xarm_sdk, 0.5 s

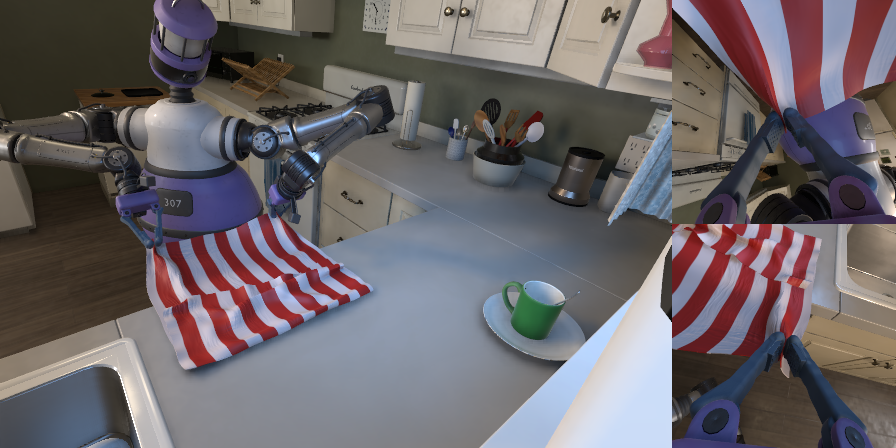R 428 98 985, 51 56 -65, 74 -68 0, 2. L 199 325 979, -41 -42 -81, 71 -71 0, 2. Camera 1100 587 1471, -87 -9 -49, -14 99 7
right.set_servo_cartesian([428.0, 98.0, 985.2, -179.7, -49.5, 47.2])
right.set_gripper_position(13)
left.set_servo_cartesian([198.9, 325.0, 979.2, 179.9, 35.9, 45.1])
left.set_gripper_position(16)

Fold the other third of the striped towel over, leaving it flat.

right.set_servo_cartesian([428.0, 97.9, 985.1, -179.7, -49.5, 47.2])
right.set_gripper_position(8)
left.set_servo_cartesian([198.9, 325.0, 979.2, 180.0, 35.9, 45.1])
left.set_gripper_position(3)
